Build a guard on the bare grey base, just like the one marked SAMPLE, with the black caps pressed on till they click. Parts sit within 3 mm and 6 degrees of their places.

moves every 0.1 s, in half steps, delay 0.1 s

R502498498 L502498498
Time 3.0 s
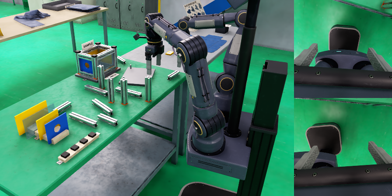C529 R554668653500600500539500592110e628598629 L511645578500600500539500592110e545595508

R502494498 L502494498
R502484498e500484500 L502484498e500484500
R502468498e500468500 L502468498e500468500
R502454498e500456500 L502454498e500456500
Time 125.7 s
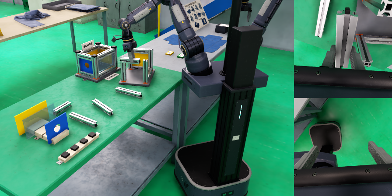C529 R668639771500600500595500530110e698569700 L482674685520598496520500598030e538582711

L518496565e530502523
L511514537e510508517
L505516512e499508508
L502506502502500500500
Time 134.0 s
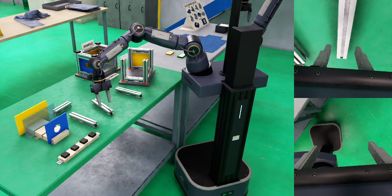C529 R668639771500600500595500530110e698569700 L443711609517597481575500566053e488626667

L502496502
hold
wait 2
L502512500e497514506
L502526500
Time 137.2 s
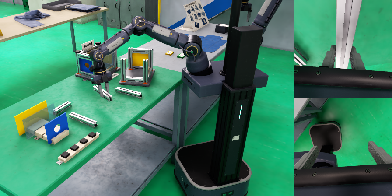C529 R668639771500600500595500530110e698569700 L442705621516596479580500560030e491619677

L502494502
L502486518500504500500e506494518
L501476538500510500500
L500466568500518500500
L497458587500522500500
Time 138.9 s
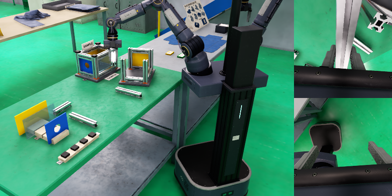C529 R668639771500600500595500530110e698569700 L450676688501596473600501506030e522589707

L551460598500524500500
L550468594500524500500
L550488594500520500500
L543510581500514500500
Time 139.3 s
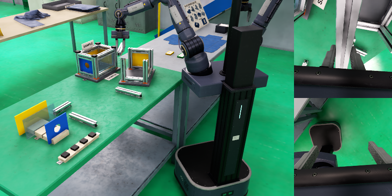C529 R668639771500600500595500530110e698569700 L461668710496596474599500487030e536583712

L529530552
L512536521
L502526502
hold
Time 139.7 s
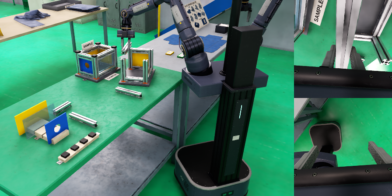C529 R668639772500600500595500530110e698569700 L466673720495596474598500482030e538585715

L502500500502500500500
L502498500
hold
L500500498506500499500
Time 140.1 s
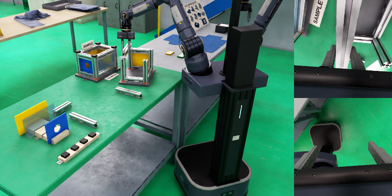C529 R668639771500600500595500530110e698569700 L466675720495597474598500482030e537585715

L502506500510502497500e496498496
L502512500
L502514500
L502510496
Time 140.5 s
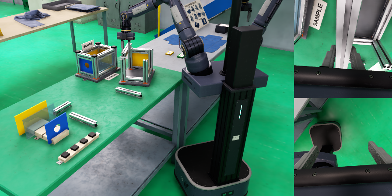C529 R668639771500600500595500530110e698569700 L466676720496598478598500481030e537585715

L501506494
L499508494
L500512496
L502514500496500502500
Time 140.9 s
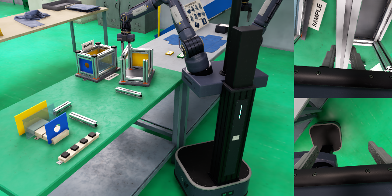C529 R668639771500600500595500530110e698569700 L466678720496598478598500481030e536586715

L502514502492500503500
L502524502
L500538498
L502558496
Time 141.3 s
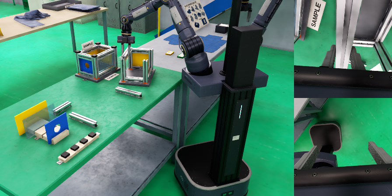C529 R668639772500600500595500530110e698569700 L466684720495597475598500481030e535589719

L502572498500500500500
L502582500
L500580500e478546528
L502580500
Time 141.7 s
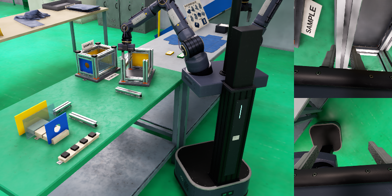C529 R668639771500600500595500530110e698569700 L466697720495596474598500482030e531595723

L502576498
L502560498
L500544500
L500528500
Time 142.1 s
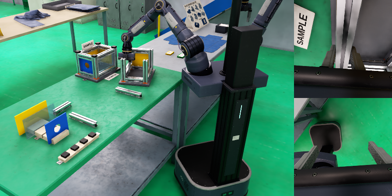C529 R668639771500600500595500530110e698569700 L466713720496596474598500482030e527604727

L502520500
hold
L502502500
hold
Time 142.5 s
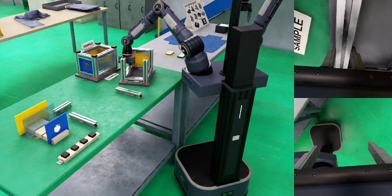C529 R668639771500600500595500530110e698569700 L466717720495597474598500482030e525607728

hold
L502502500500500500514
hold
hold
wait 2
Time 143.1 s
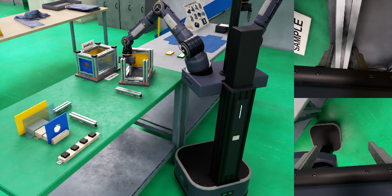C529 R668639772500600500595500530110e698569700 L466718720495597474598500482044e525607728

hold
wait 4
L500498496
hold
hold
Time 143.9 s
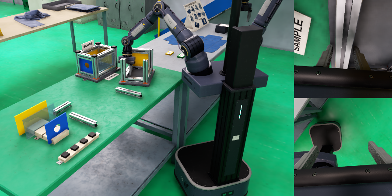C529 R668639771500600500595500530110e698569700 L466718720495596474598500482044e525607728

hold
L502480498
L502460498
L502436498e521464488
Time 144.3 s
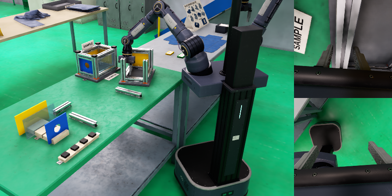C529 R668639772500600500595500530110e698569700 L466714720495596474598500481044e526605727

L502420498e525458486
L500408500e528452479
L500406498e526452476
L500408498e526456474
